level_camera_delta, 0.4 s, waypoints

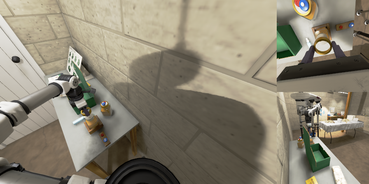R -324 513 379, 0 100 0, 64 0 -77, 58. Base. Camera 698, 0 68 73, 100 0 0

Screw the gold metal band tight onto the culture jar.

R499524502500450500495 B500500500
